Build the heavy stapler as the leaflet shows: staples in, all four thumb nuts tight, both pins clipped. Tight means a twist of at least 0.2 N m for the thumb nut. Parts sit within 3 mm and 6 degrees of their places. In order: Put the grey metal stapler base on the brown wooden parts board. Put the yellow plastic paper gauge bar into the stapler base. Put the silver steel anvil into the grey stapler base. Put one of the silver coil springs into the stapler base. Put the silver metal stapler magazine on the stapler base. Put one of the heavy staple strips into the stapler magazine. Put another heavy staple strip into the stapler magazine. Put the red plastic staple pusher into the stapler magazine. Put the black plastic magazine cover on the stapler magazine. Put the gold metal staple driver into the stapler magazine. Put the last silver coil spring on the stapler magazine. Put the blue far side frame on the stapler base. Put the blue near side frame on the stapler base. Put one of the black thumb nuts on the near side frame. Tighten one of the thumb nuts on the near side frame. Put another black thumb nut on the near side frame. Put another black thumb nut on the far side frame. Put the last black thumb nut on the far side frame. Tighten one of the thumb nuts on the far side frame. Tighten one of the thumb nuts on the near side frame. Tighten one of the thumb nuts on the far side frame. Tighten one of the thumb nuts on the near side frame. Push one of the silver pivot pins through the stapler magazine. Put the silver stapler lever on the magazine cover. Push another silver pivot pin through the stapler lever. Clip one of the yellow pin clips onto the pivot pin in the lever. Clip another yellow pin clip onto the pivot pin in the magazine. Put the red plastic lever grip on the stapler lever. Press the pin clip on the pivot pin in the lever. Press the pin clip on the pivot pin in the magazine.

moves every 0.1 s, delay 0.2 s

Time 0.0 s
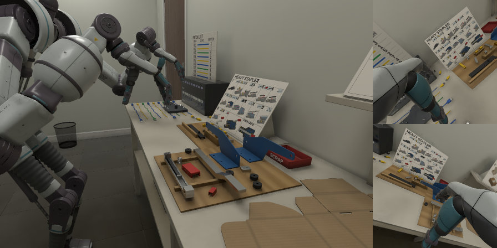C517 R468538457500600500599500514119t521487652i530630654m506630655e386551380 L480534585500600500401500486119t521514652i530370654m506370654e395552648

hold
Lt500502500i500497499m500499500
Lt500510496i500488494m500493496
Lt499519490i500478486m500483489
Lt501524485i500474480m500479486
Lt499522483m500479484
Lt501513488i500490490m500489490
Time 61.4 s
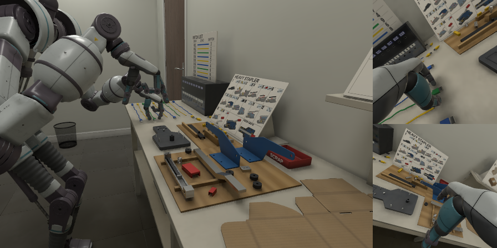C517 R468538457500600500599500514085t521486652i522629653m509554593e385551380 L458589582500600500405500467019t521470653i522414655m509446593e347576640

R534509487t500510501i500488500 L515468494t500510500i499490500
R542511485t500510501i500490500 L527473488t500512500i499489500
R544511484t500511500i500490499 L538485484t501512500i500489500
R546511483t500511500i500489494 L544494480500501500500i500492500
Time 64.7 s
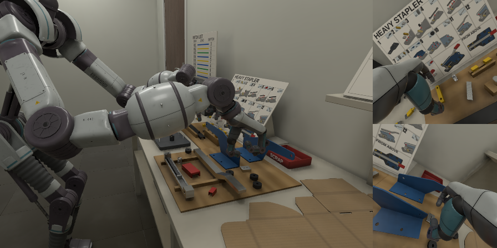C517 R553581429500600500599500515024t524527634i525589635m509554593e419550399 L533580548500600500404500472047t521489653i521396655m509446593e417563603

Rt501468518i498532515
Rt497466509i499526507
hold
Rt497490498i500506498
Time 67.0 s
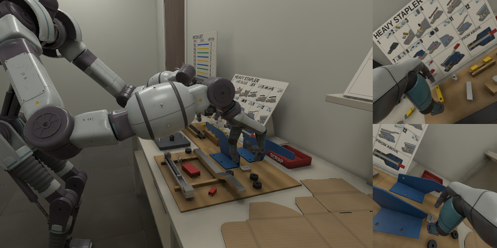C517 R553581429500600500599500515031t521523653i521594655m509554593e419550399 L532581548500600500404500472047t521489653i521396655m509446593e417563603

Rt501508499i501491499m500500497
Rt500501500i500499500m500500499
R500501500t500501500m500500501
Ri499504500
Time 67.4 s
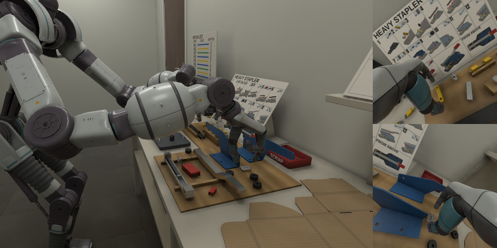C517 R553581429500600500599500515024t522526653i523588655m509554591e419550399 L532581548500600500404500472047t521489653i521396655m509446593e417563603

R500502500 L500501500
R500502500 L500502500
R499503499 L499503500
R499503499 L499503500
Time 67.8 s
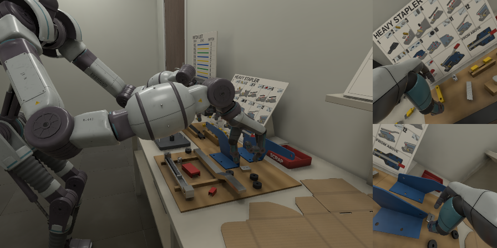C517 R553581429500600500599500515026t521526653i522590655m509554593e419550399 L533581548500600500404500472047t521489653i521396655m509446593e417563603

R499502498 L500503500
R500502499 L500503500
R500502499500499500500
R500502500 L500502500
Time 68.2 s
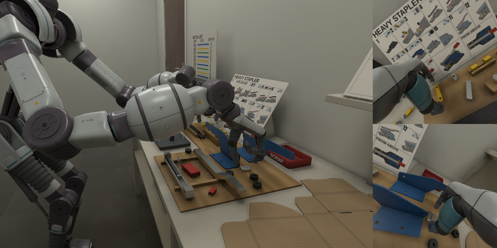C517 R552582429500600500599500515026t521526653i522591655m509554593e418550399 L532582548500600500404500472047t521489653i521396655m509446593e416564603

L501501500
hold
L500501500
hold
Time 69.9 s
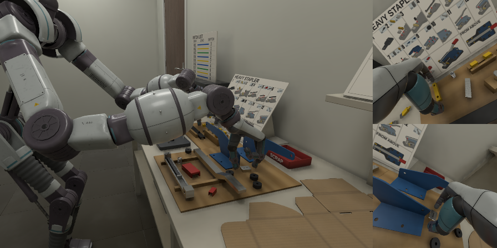C517 R552587428500600500599500516026t521526653i522591655m509554593e418551399 L532587548500600500404500472047t521489653i521396655m509446593e415565603

hold
hold
hold
hold
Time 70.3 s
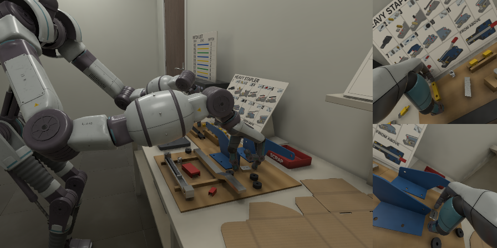C517 R552588428500600500599500516026t521526653i522590654m509554593e417551399 L532588548500600500404500472047t521488653i521396655m509446593e414566603

Ri500501501
L501501500
Ri500502501
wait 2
Rt500503500i500496500 Lt500497500i500501500
Rt500505500i501493500 Lt500495500i500503500
Rt500505500
Rt500505500i501492499 Lt500495500i500503500
Rt500504500i501492499 Lt500495500i500504500
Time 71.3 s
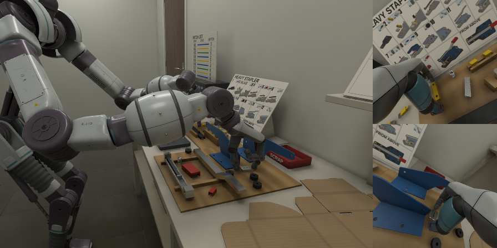C517 R553587428500600500599500516022t522529653i522587655m509554593e417551399 L532588548500600500404500472045t521487653i521398655m509446593e414565603

Rt500504500 Li500505500
Rt499504500i500495500 Lt500495500
Rt499500500i499500500 Li500505500
Rt500504499i500495499m500500499 Lt500496500i500506500
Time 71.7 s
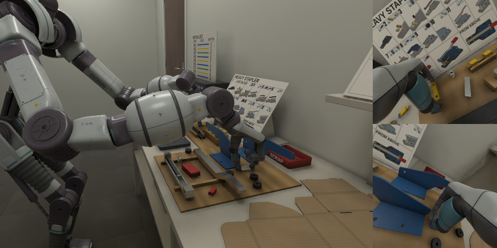C517 R553587428500600500599500516014t522533653i523581655m509554593e417552399 L532588548500600499404500472040t521484653i521402655m509446593e414565603

Rt501509497i502490497m500499496 Lt500496500i500506500
Rt501514497i502486496 Li500504499
Rm500500496 Lt501490499i501508498m500500497
Rt501513497i502486496m500500496 Lt501485498i502513497m500501496
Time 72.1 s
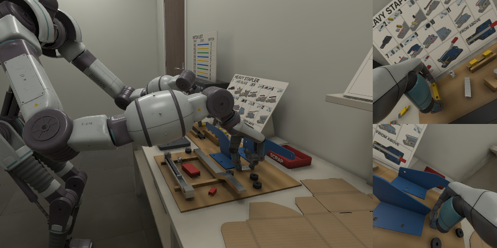C517 R552588428500600500599500516012t522535653i523580655m509554591e417551399 L532588548500600499404500472037t521484653i521406655m509446593e414565603

Rm500500496 Lt501484498
Rm500500496 Lt501484498i502514498m500500496
Rm500500496 Lm500500496
Lm500500496
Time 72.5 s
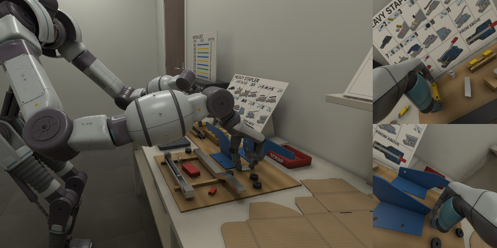C517 R552588428500600500599500516011t521535653i523579654m509554586e417551399 L532588548500600499404500472035t521482653i522407654m509447589e414565603

Rm500500496 Lm500500496
hold
Lm500500496
R499501500m500501498 L501500500
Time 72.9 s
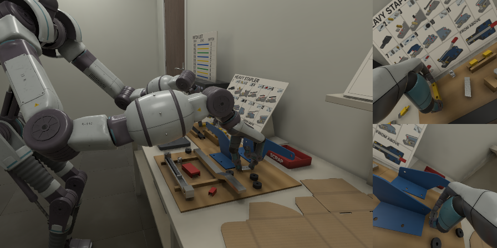C517 R552588428500600500599500516011t521535653i523579654m509554582e418551399 L532588548500600499404500472035t521482653i522407654m509446584e414565603

R499499500 L501499500m500499497
R500496501 L501496500e502497504
R500493501 L500492500
R500490501 L500489500m500499499
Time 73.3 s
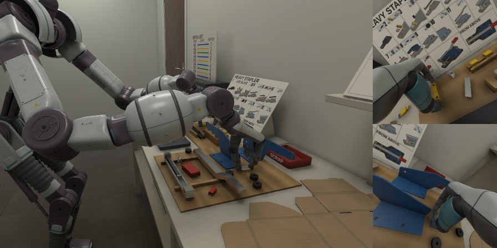C517 R552587428500600500599500516011t521535653i523579654m509555579e417551399 L533588548500600500404500472035t521482653i522407654m509446580e415565603

R500489500 L499490499
R500489500 L499490499
R500490499 L500490500
R500492499 L500492500
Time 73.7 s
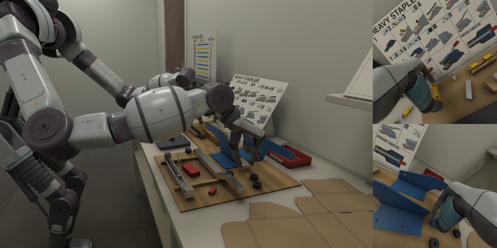C517 R552584429500600500599500516011t521535653i523579654m509555579e418551399 L533583548500600500404500472036t521482653i522407654m509445579e416564603

R500494499 L500495500
R500496500
R500498500
hold
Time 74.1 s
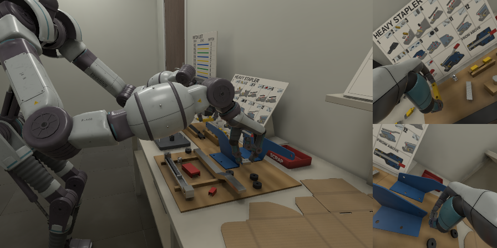C517 R552581428500600500599500516011t521535653i523579654m509555579e418550398 L532581548500600500404500472036t521482653i522407654m509444579e417563603

hold
R499495499 L497496500
R499487498 L492491499
R498473497 L483485496
R497463496 L474484493
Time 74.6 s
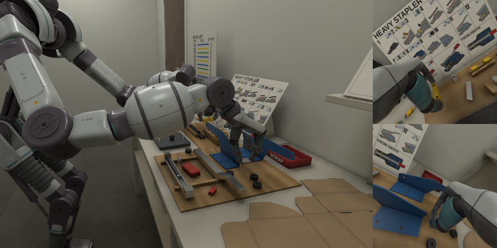C517 R552580428500600500599500516011t521535653i523579654m509555579e419549398 L532580548500600500404500472036t521482653i522407654m509444579e417563604

R495456495 L465488489500499500500
R493456496 L459496485500498501500e485512502
R482465502500499500500 L457500483501498501500
R469478510500498500500t501507498m500501499 L457502483501498501500
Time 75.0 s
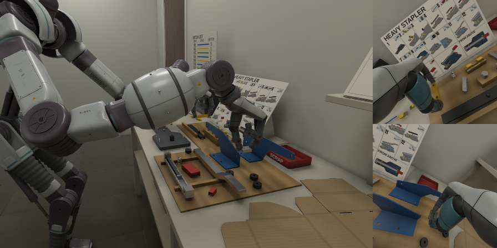C517 R551567427500600500599500516011t521535653i523579654m509555579e420545395 L523575546501600499404501472036t521482653i522407654m509444579e413566605

R460488515500496501500i500498500 L458502483
R459490516501496501500t499492503i498510504m500499514 L458502483500498501500
R458492518501496501500t499495503i499507504 L459502482500498501500e484511495
R458494519501497501500t499496503i499505503 L460504482500498501500
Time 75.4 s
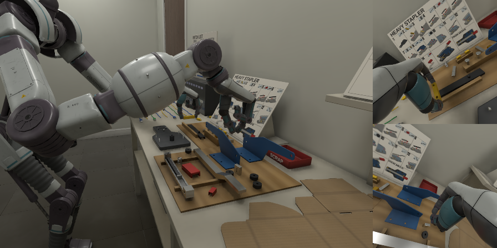C517 R540556430501600499598499518000t523548650i525566651m509556578e415543389 L505575539501600500405501469036t521482653i522407654m509444579e406571604

R457493519500496501500t499502501i500498501 L459504483
R457493519500496501500t499504500i500496500 L458505483500498501500
R458491519500496501500t500505500i501495500 L460504483e486511493
R459491519501496501500t500504500i501495500 L465506484501498501500
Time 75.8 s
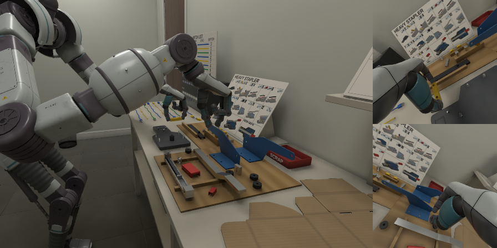C517 R523552437501600500597499523000t522543653i524573655m509554593e405544384 L489576533501600499406501467036t521482653i522407654m509444579e399576603

R459491518501496501500t500504500i500495500 L478510490
R457492518500496501500t500504500i500496500 L490513495
R456493518500497502500t500504500 L498512498
R456492518500497502500t501505499i501493498m500500499 L500508499
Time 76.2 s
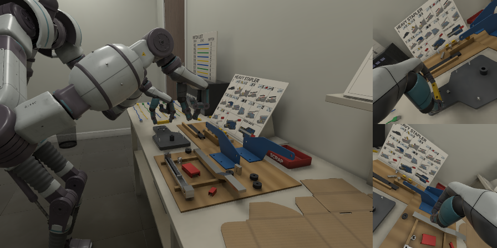C517 R507548445501600500596499528000t521548653i525567655m509554593e397544379 L475578527501600500407501464036t521482653i522407654m509444579e393581601

R458492517501496501500t501510497i502487496m500500496
R462493516501496501500t501511496
R472495512t501513495i502486495m500500496e491501498
R482497508500499501500t501508498i501494498m500500496
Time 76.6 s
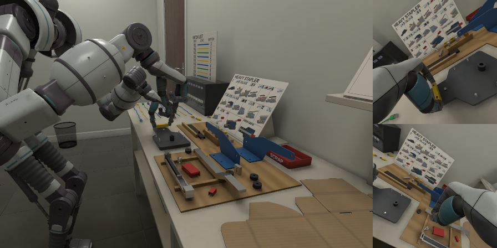C517 R489545452501600500594499533000t521550653i525565655m509554592e389543375 L475582527500600500407500464036t521482653i522407654m509444579e391582601

R492499504500499501500t501510497i501491497m500500496
Rt502515495i503486495m500500496
R500500500t502514495m500500496
Rt501509497i501491497
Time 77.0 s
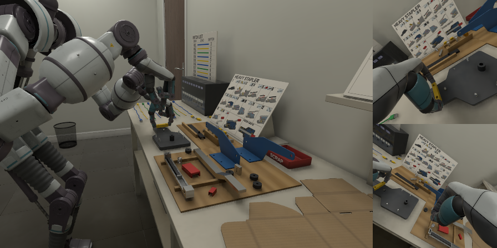C517 R481543456501600500594499535000t521550653i525565655m509554586e386543374 L475582527500600500407500464036t521482653i522407654m509444579e391581601

Rt501510497i500490496m500501498
Ri501489496
Rt502515495i503485494m500501499 Lt502485498
Ri503485495m500500498
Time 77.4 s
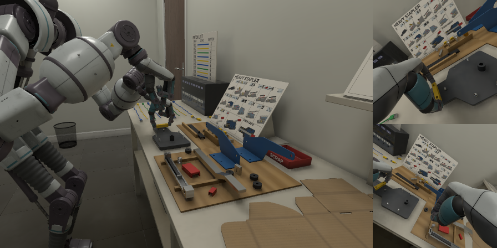C517 R481543456500600500594500535000t521550653i525565655m509555582e386543374 L475582527500600500407500464036t521482653i522407654m509444579e391581601

Rm500500498
Rt502514495m500500498
Rt501505498i500495498m500500501
Rt501503499i499498499m500499505
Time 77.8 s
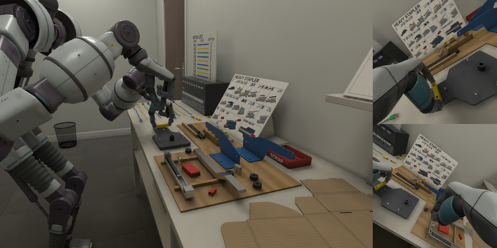C517 R481543456500600500594500535000t521551653i526564655m509555580e386543374 L475582527500600500407500464036t522482653i522407654m509444579e391581601

Rt500501500i498501500m500499508
Rt500504499i499500500m500499508
Rt501505499m500500506
Rt501504499i500501500m500500504
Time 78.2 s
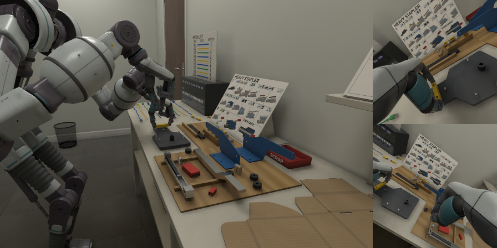C517 R481543456500600500594500535000t521548654i525563655m509554584e386543374 L475582527500600500407500464036t522482653i522407654m509444579e391581601

Rt501507498i500497499
Rt501506499i500498499
Rt501503499i500501500m500500501
Ri500501500
Rm500500502
hold
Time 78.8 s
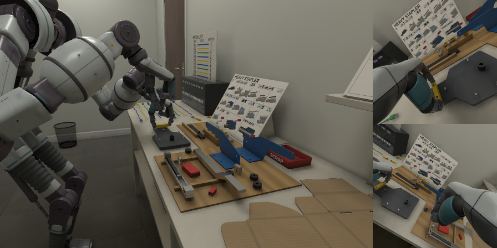C517 R481543456500600500594500535000t520548654i525564655m509554591e386543374 L475582527500600500407500464036t522482653i522407654m509444579e391581601

Rt501505499i500499500
Rt501506499 L500499500
hold
Rt502508498i501495498m500500498
Rt501506499i500496499
Rt501510497i501491497m500500497
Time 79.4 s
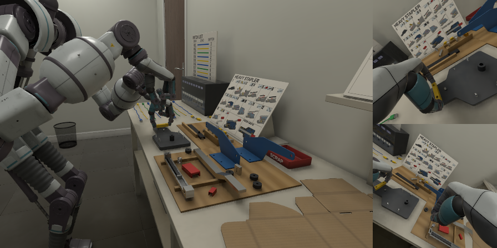C517 R481543456500600500594500535000t520549654i525565655m509554593e386543374 L475581527500600500407500464036t522482653i522407654m509444579e391581600

Rt502512496i502488496m500500496
Rt502509497i502491497m500500496
Ri502491497m500500496
Rt502510497i501490497m500500496
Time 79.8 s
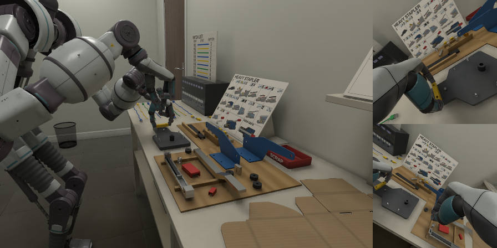C517 R481543456500600500594500535000t520551653i525566655m509554590e386543374 L475581527500600500407500464036t522482653i522407654m509444579e391581600

Rt502511496i501489496
Rt502510497m500501497
Rt502507498i501492498m500500499
Rt502512496i502488496m500500499
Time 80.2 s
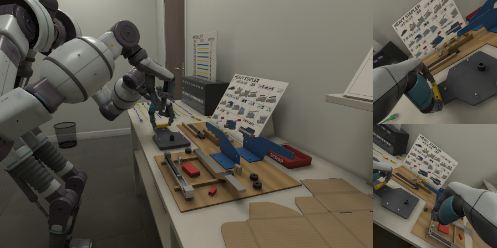C517 R481543456500600500594500535000t520551653i525566655m509554585e386543374 L475581527500600500407500464036t522482653i522407654m509444579e391581600

Rm500500499
Rt502511497i502489497
hold
Rt502506498i501494498
Rt502501500i499500500m500500504
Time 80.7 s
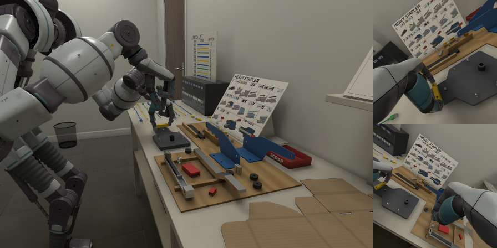C517 R481543456500600500594500535000t520551653i525566655m509555583e386543374 L475581527500600500407500464036t522482653i522407654m509444579e391581600

Rm500499507
Ri500501500m500499508
Rt501504499i500498500
Rt501503499i500499500m500500503
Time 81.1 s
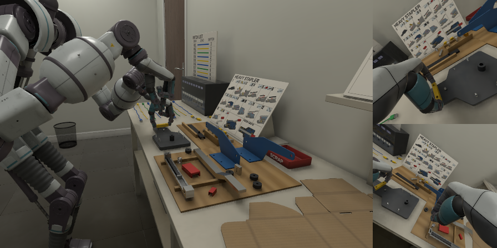C517 R481543456500600500594500535000t520549654i525565655m509554586e386543374 L475581527500600500407500464036t522482653i522407654m509444579e391581600

Rt501503499m500501502
Rt502511497i502490497m500501499 Lt500485498
Rt502510497m500500496
Rt502509497i502491497
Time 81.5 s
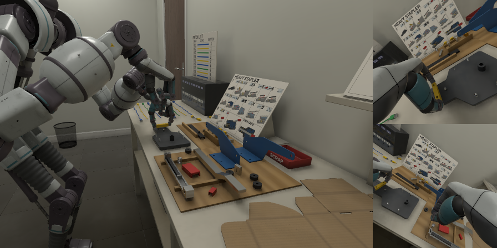C517 R481543456500600500594500535000t520550654i525567656m509554592e386543374 L475581527500600500407500464036t522482653i522407654m509444579e391581600

Rt501501500i500499500
Rt501503499i500497499m500500501
Rt502510497i501490497m500501500
Rm500501498
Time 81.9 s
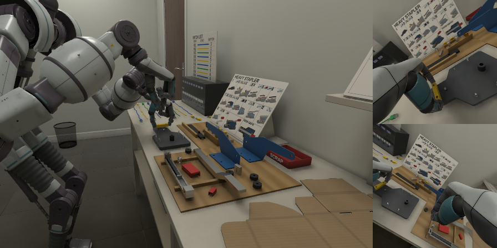C517 R481543456500600500594500535000t520551654i526566655m509554588e386543374 L475581527500600500407500464036t522482653i522407654m509444579e391581600

Rt502509497i501491497m500500496
Rt501501500i500499500m500500499
Rm500499503
Rm500500505
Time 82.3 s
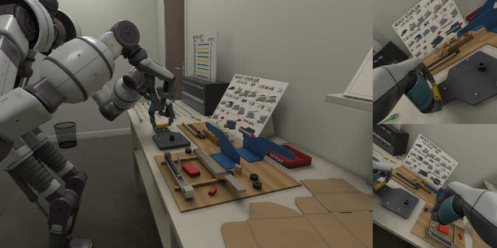C517 R481543456500600500594500535000t520550654i525565655m509555586e386543374 L475581527500600500407500464036t521482653i522407654m509444579e391581600

Rm500500505
hold
Rm500500502
hold
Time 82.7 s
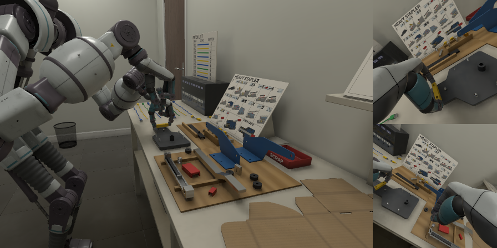C517 R481543456500600500594500535000t520549654i525565655m509554590e386543374 L475581527500600500407500464036t521482653i522407654m509444579e391581600

Rm500500501
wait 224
L499501500
hold
L499503500
L500504500
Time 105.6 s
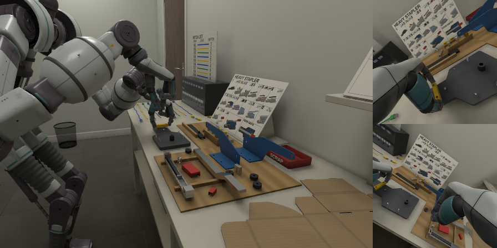C517 R481543456500600500594500535000t520549654i525565655m509554592e386543374 L474582527500600500407500464036t521482653i522407654m509444579e391581601

L499505500
L500504500
L500504500
L500505500
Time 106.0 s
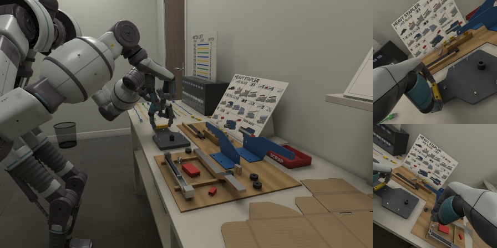C517 R481543456500600500594500535000t520549654i525565655m509554592e386543374 L474583527500600500407500464036t521481653i522407654m509444579e390582601

L499504500
L499504500
L499503500
L499503500
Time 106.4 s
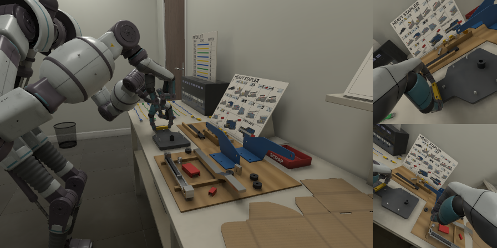C517 R481543456500600500594500535000t520549654i525565655m509554592e386543374 L474585527500600500407500464035t521481653i522406654m509444579e389582601

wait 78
Lt502486498
hold
hold
hold
hold
hold
L500503500
hold
hold
L500504500
hold
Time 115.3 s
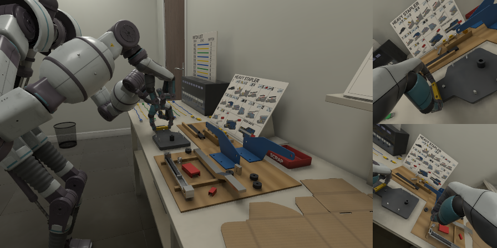C517 R480543456500600500594500535000t520549654i525565655m509554592e386543374 L474585527500600500407500465035t522481653i522406654m509444579e388582601

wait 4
Lt501488499i501512499
Lt500495500i500505500
Lt500501500i500499500
hold
Lt500501500
Lt500501500i500499500
Lt500502500i500498500
Lt500506500i500492500m500501503
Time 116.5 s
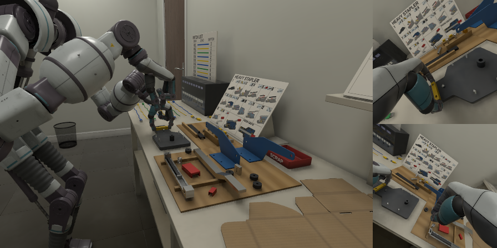C517 R481543456500600500594500535000t520549654i525565655m509554592e386543374 L474586527500600500407500464038t521483653i521404654m509444579e388582601

Lt500508500i500489500m500501507
Lt500505500i500489500m500502509
Li500496500m500501509
Li500501500m500500507
hold
